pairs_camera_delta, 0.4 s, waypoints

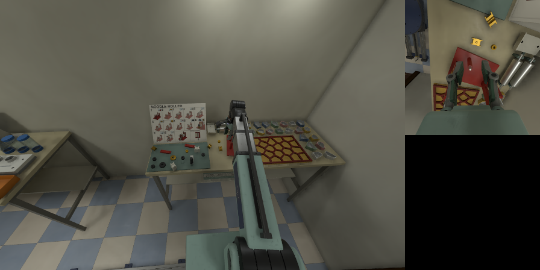R 168 1 905, -10 68 73, -36 -70 61, 39. Base. Camera 791, 0 -72 -69

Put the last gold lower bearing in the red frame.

position x=-72 y=+18 z=+59 rotation rx=+6.0 ry=-24.0 rz=-12.3
